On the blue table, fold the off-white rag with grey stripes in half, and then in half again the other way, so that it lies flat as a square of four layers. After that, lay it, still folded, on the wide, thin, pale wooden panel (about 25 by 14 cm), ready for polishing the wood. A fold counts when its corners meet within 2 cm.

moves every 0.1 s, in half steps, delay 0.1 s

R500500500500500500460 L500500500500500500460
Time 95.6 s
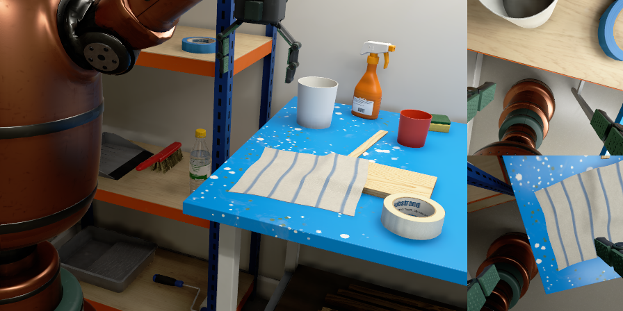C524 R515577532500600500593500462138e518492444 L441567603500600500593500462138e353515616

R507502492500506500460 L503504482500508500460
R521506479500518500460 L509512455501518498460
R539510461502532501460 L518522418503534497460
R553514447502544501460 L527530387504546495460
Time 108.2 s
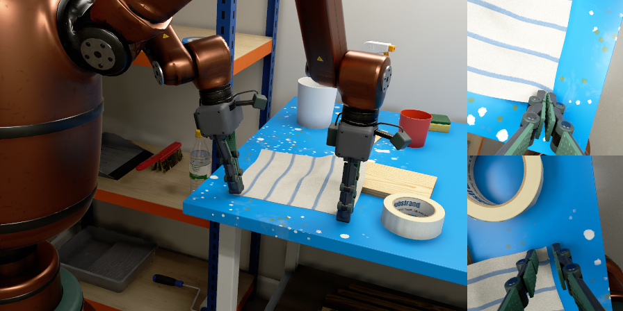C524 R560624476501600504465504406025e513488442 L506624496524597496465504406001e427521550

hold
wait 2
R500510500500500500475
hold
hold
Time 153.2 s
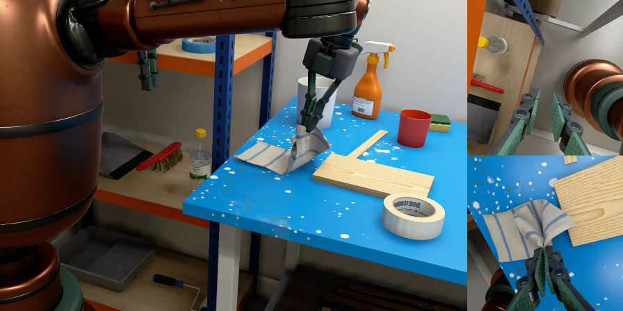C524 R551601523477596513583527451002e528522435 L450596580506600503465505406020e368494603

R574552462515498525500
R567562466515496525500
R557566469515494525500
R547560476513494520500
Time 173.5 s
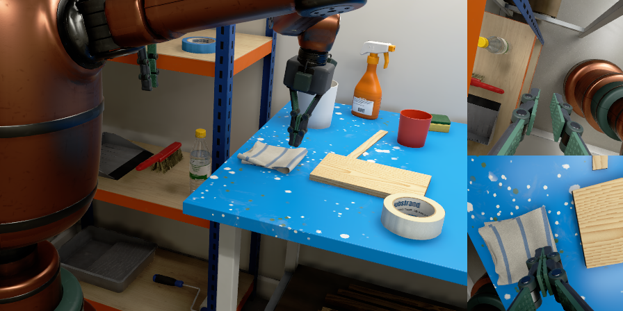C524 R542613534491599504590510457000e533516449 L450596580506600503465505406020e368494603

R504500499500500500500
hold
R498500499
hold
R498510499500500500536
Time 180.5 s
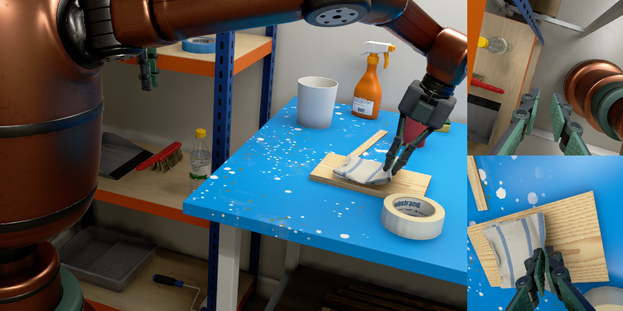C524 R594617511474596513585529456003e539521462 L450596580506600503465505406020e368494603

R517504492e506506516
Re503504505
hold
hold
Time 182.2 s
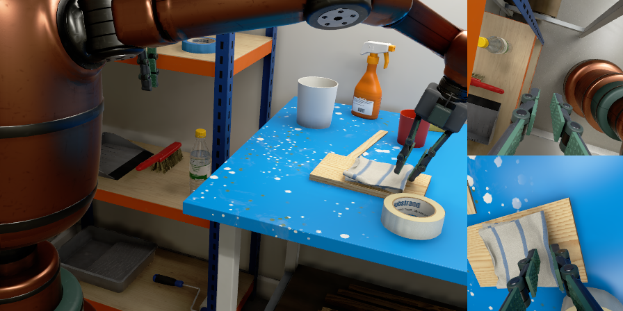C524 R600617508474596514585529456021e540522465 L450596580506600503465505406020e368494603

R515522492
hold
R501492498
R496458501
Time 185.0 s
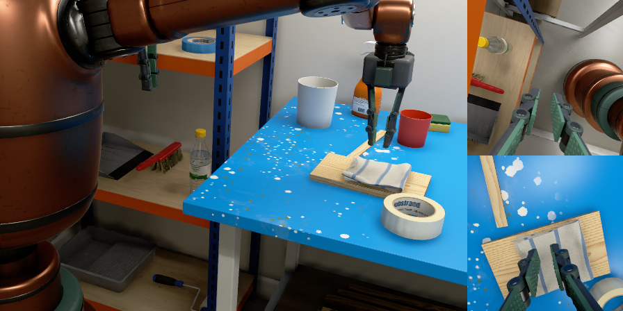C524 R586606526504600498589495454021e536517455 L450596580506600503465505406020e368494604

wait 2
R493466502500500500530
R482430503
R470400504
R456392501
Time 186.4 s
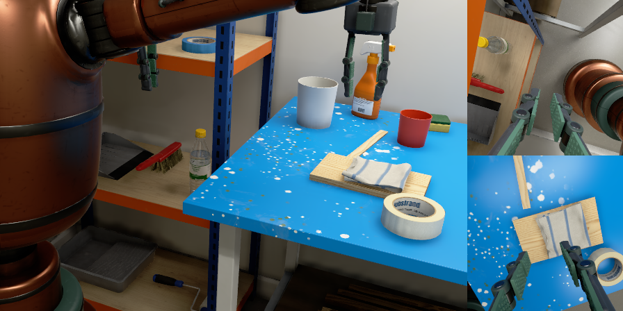C524 R573579527504600498589495454051e532514447 L450596580506600503465505406020e368494603

hold
hold
hold
hold
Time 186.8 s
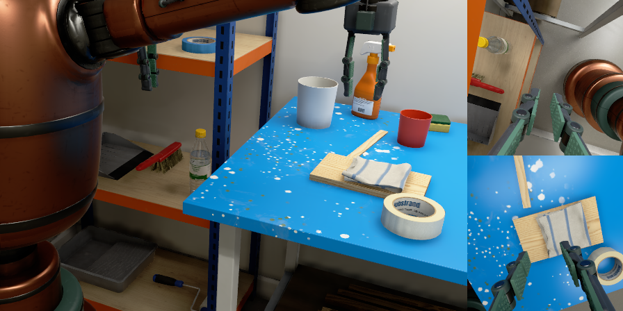C524 R572578527504600498589495454051e532514447 L450596580506600503465505406020e368494603

hold
hold
hold
hold
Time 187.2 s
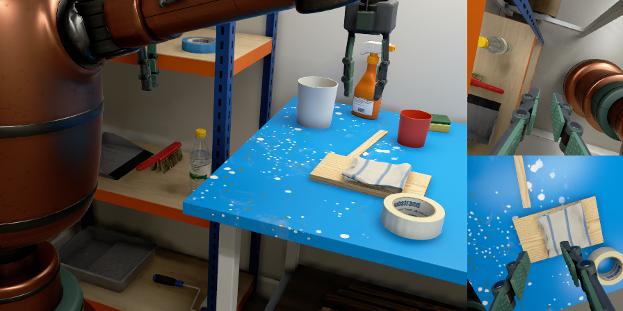C524 R573578527504600498589495454051e532514447 L450596580506600503465505406020e368494603

done
